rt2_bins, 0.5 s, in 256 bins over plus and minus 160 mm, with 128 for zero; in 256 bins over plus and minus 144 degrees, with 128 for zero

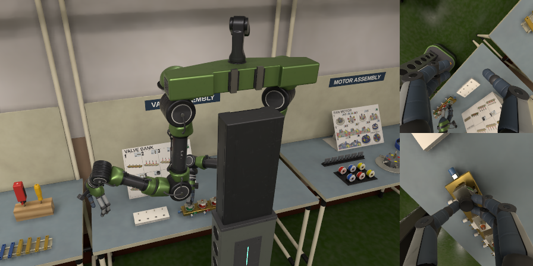R 324 117 894, 3 2 -100, 90 -43 2, 17, tips 0 -19 145, 12 17 146, -12 14 146. L 123 582 1137, 0 0 -100, 82 57 0, 60, tips 0 39 145, 12 -38 146, -12 -38 147. Base. Camera -1059 483 2111, 84 -26 -48, -30 -95 0

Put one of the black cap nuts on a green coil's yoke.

0 127 129 127 128 128 76 251 128 128 128 128 128 128 128 128 128 128 128 128 128 128 128 133 128 128 128 128 128 128 128 128 128 128 128 128
